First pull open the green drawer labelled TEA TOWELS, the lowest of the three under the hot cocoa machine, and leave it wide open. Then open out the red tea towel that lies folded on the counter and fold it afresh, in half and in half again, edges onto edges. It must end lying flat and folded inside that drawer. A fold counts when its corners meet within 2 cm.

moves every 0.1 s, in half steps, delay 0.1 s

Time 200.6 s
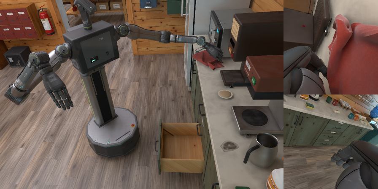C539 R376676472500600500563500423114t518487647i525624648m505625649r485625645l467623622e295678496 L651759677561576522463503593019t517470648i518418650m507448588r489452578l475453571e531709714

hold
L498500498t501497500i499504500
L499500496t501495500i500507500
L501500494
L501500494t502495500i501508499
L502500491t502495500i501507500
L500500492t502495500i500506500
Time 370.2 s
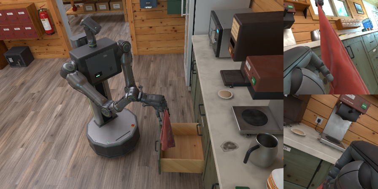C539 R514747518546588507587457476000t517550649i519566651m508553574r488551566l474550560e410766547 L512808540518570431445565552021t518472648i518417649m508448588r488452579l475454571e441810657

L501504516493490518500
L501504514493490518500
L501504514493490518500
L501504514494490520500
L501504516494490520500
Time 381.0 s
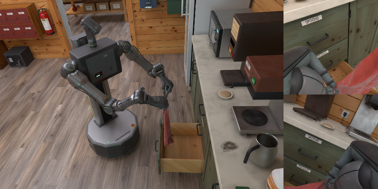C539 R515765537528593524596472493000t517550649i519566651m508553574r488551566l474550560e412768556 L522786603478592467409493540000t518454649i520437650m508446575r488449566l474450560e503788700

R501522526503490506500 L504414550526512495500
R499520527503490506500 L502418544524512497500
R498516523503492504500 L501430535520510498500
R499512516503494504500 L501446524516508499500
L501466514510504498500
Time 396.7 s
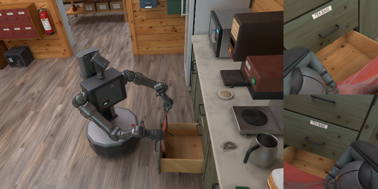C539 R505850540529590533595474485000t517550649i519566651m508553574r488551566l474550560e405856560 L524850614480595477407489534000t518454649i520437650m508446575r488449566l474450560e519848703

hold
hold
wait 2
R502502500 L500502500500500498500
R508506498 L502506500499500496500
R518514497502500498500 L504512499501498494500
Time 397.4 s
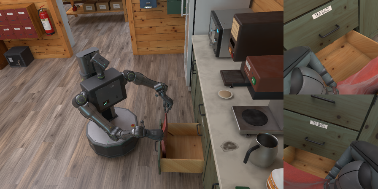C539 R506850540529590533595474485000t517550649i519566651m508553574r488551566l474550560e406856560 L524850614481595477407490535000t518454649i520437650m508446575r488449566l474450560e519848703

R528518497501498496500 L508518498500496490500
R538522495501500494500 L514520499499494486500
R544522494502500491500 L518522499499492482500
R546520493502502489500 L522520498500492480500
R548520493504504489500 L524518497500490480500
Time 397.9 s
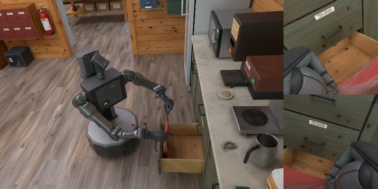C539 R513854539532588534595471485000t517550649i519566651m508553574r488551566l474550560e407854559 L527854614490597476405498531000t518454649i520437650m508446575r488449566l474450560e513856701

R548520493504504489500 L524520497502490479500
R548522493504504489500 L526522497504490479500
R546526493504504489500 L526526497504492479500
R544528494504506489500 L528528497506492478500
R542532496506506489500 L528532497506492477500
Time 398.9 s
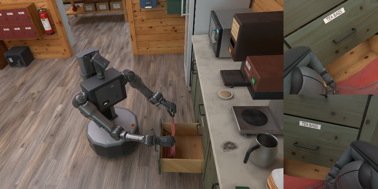C539 R531866537545581538589460478000t517550649i519565651m508553574r488551566l474550560e410850559 L540866613520596482406524523000t518454649i520437650m508446575r488449566l474450560e490876692

R534540496504508489500 L528542497503498473500
R534542496504508491500 L530542496503498473500
R534540498502506491500 L528542497503498475500
R534540498502506491500 L530540496503498475500
R534538496500506490500 L528538495502500477500
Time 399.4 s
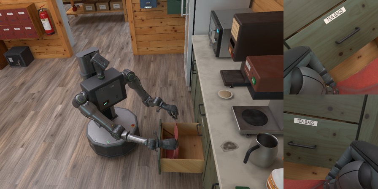C539 R538874537552577538586456473000t517550649i519565651m508553574r488551566l474550560e413847558 L546874612535592485410538523000t518454649i520437650m508446575r488449566l474450560e476883692

R530536496500506492500 L528536497502500477500
R524528497 L522530498501500482500
R516520497499504496500 L516522499501500485500
R510510498
R504504499500502498500
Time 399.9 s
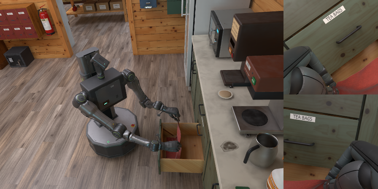C539 R543880536556574537583452471000t517550649i519565650m508553574r488551566l474550560e416841556 L551880612545588486415548523000t518454649i520437650m508446575r488449566l474450560e468885693

R500498500
hold
hold
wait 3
L502496500
hold
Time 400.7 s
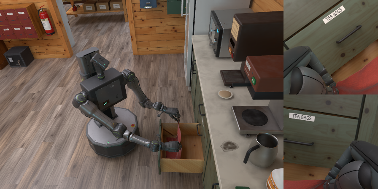C539 R544880536556574537583452471000t517550649i519565650m508553574r488551566l474550560e417841556 L551880612546588486415548523000t518454649i520437650m508446575r488449566l474450560e468885693

hold
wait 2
R498494502
L498496500
Re500508500 Le506508497
Re498518500 Le511514496
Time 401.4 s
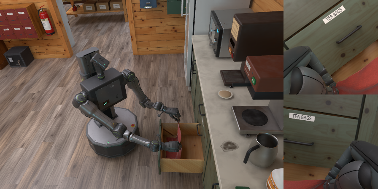C539 R544880536556574537583452471000t517550649i519565650m508553574r488551566l474550560e417841556 L552880612546588486415548523000t518454649i520437650m508446575r488449566l474450560e469885693

R496496501e498528500 Le517520495
Re498534500 Le521522494
Re498538500 Le525526493
Re498542500 Le531530490
Re500546500 Le537534489
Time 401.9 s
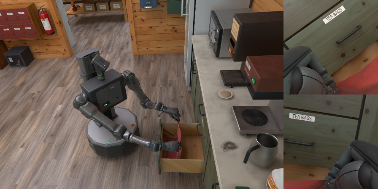C539 R544880536556574537583452471000t517550649i519565650m508553574r488551566l474550560e416848557 L552880612546588486416548523000t518454649i520437650m508446575r488449566l474450560e472890692

R498496500e500550500 Le540536488
Re502552500 Le544538487
Re502554498 Le548538485
Re504554497 Le552538484
Re504552497 Le554536484
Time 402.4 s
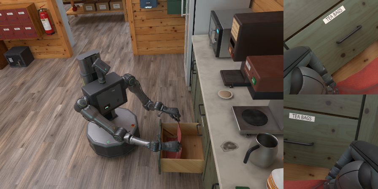C539 R544880536556574537583452471000t517550649i519565650m508553574r488551566l474550560e416859557 L552880612546588486416548523000t518454649i520437650m508446575r488449566l474450560e481897690

Re505550495 Le553534482
Re505548495 Le553532482
Re507546493 Le553530482
Re507546493 Le553528482
Re507544493 Le555526481
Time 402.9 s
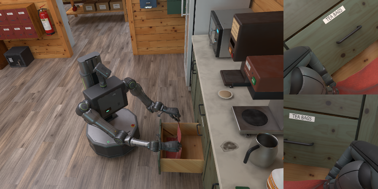C539 R544880536556574537583452470000t517550649i519565650m508553574r488551566l474550560e417868556 L552880612546588486416548523000t518454649i520437650m508446575r488449566l474450560e491903687

Re508542490 Le555526481
Re508542490 Le555524479
Re505528493 Le538516487
Re507530493 Le540514486
Re508536490 Le548518483
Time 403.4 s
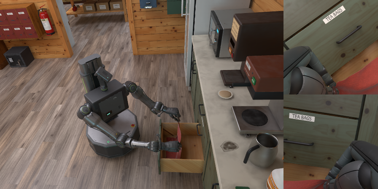C539 R544879536556574537583452470000t517550649i519565650m508553574r488551566l474550560e418875555 L552880612546588486416548523000t518454649i520437650m508446575r488449566l474450560e500907685

R498500500e508536490 Le549516480
Re506530491 Le542514484
Re505522493 Le530510488
L498498500
Re503510495 Le511506494
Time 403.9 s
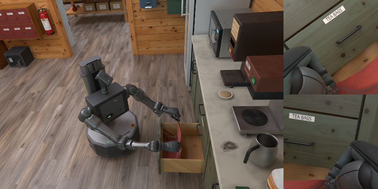C539 R544880536556574537583452470000t517550649i519565650m508553574r488551566l474550560e419881554 L552880612546588486416548523000t518454649i520437650m508446575r488449566l474450560e507909682

hold
hold
hold
hold
hold
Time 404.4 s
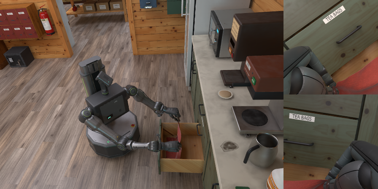C539 R544880536556574537583452471000t517550649i519565650m508553574r488551566l474550560e419882554 L551880612546588486415548523000t518454649i520437650m508446575r488449566l474450560e508909681

hold
R502502502 L504502501
R506508501500500498500 L508506500
R513516502499500496500 L515512501500498500500
R518522501499500494500 L520518500502498498500
R525528501497500493500 L527524501
R529532501497500493500 L531528500502498498500
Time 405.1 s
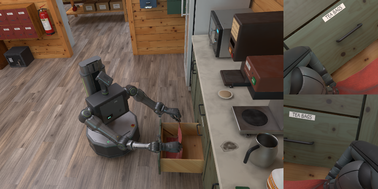C539 R547883536558573536582450471000t517550649i519565650m508553574r488551566l474550560e420881554 L555883612546588487415548523000t518454649i520437650m508446575r488449566l474450560e508910684

R529534501495500493500 L533528500
R529536501495500493500 L533530500502498500500
R527536501495500493500 L531532500
R527536501493498493500 L531534500502498502500
R525538501491498496500 L529534501
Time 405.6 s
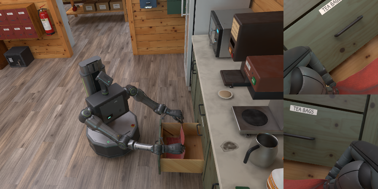C539 R552889536560572535580446473000t517550649i519565650m508553574r488551566l474550560e422878554 L560888612547588488415548522000t518454649i520437650m508446575r488449566l474450560e507911687

R523538502491496496500 L529534501502500502500
R521538502489496496500 L527534503503500504500
R519536503489496496500 L525532501
R515528501 L519526503
R511520502494498499500 L515518501502500502500
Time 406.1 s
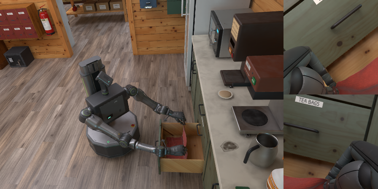C539 R557898536562572531579442479000t517550649i519565650m508553574r488551566l474550560e426870553 L566896612545589490414546523000t518454649i520437650m508446575r488449566l474450560e505911691

hold
hold
hold
hold
hold
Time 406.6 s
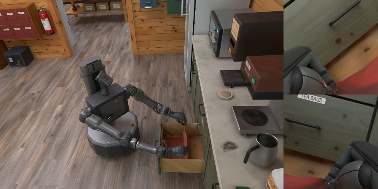C539 R558900536561573531579442481000t516550649i519565650m508553574r488551566l474550560e428866553 L567897612544589491414545523000t518454649i520437650m508446575r488449566l474450560e505911691

hold
hold
hold
R494502503496498499500 L498502498500502500500
R494506503489496498500 L496506499500502502500
R491516504479494498500 L492512500505504503500
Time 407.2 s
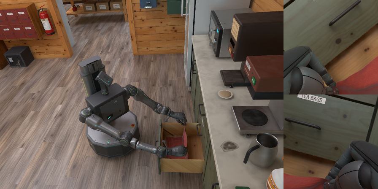C539 R558900536561573530579441481000t516550649i519565650m508553574r488551566l474550560e428866553 L567898612544589490414545524000t518454649i520437650m508446575r488449566l474450560e505911692

R489520504473490499500 L490518500507506505500
R487524505467488500500 L488522500509508506500
R485524505467486500500 L486524501512510508500
R485522505469484500500 L486524501512510508500
R485518505474484501500 L486524501514512508500
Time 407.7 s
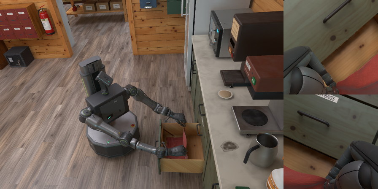C539 R557905537560577520579439498000t516550649i519565650m508553574r488551566l474550560e427868554 L565902612540591493413540530000t518454649i520437650m508446575r488449566l474450560e504912692

R485512505476484503500 L486522501514512508500
R485510505478484504500 L485522499516512507500
R485512505477484506500 L484522499516512509500
R483514505473482509500 L481522497518512509500
R479518506470482514500 L480522500520512510500
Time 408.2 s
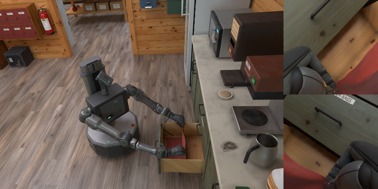C539 R554908537556581514580442516000t516550649i519565650m508553574r488551566l474550560e427866553 L562907612535594500414532540000t518454649i520437650m508446575r488449566l474450560e503913692

R477520506468480516500 L477524498522514510500
R475522507473482517500 L475524499525514512500
R475522507477482517500 L473526499527516513500
R472522505483486518500 L471528497535520514500
R472522505487488519500 L469532498542524516500
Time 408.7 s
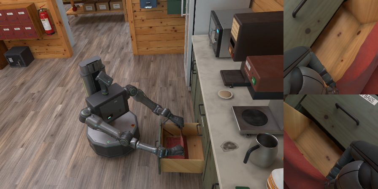C539 R551913537548588505582454534000t516550649i519565650m508553574r488551566l474550560e428865553 L558912613529595510416520551000t518454649i520437650m508446575r488449566l474450560e503914688

R470522504494492520500 L465534499539524521500
R468522504498496521500 L464532501531522525500
R466524504500498522500 L462530501519518527500
R464526505500498522500 L462526503511512524500
R465526507498496523500 L462522503506510523500
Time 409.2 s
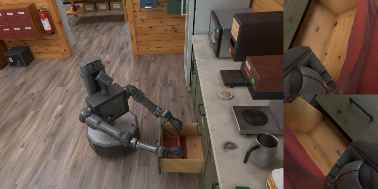C539 R544919538534594503585468541000t515550649i519565650m508553574r488551566l474550560e428865553 L551919613518594528424495565000t518454649i520437650m508446575r488449566l474450560e502915681

R461526508496492523500 L462518505504510522500
R458524506494490522500 L460518506502510522500
R456522506492486522500 L456520506500510522500
R456520506492486520500 L454522505498506523500
R458516506491484518500 L454522505496502521500
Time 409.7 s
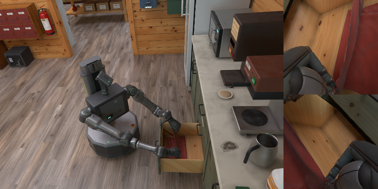C539 R536924539520598501586482547000t515550649i519565650m508553574r488551566l474550560e428866553 L542923614506595530430483570000t518454649i520437650m508446575r488449566l474450560e502915683

R465510507493486516500 L460518504495500517500
R471508506 L470514504494500513500
R480504504497494507500
L490502502
hold
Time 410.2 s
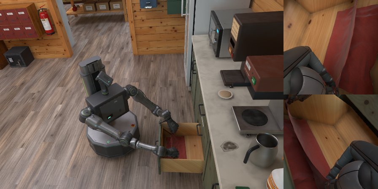C539 R531927539512599498584491554000t515550649i519565650m508553574r488551566l474550560e427868553 L536927615497596527433478571000t518454649i520437650m508446575r488449566l474450560e501915686

L498498500500500502500
hold
hold
hold
hold
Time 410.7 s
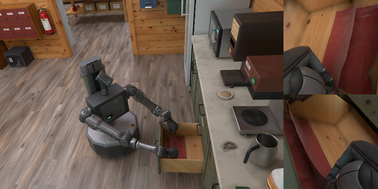C539 R530927539512599498584491554000t515550649i519565650m508553574r488551566l474550560e427868553 L536927615496596527433477571000t518454649i520437650m508446575r488449566l474450560e501915686

hold
R496498501500500502500 L498500500
R494500503500498502500 L496502501501500504500
R491502504499496504500 L492506500500500508500
R485504505499494506500 L488510500500500512500
R483506505499494506500 L486512501501500514500
R481508506500492508500 L484514503501502516500
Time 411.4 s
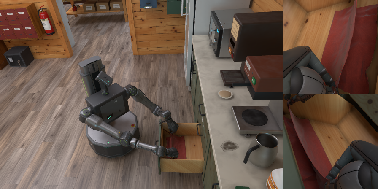C539 R529928540509600498583493556000t515550649i519565650m508553574r488551566l474550560e428866553 L534928615492596527434474571000t518454649i520437650m508446575r488449566l474450560e501915687

R481508506500492508500 L484514503501502518500
R481508506500492508500 L485514505499500516500
R483504505 L486510503501500514500
R487504505501496504500 L490508502500500510500
R491500504
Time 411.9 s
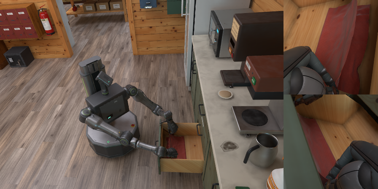C539 R526930541505600498580497559000t515550649i519565650m508553574r488551566l474550560e428865553 L531931615482594528438467571000t518454649i520437650m508446575r488449566l474450560e502914688

L496500501
hold
hold
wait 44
Rt504517495i503482494m500500501r500500501
Rt504506497i502492497m500498503r500499502l501498502
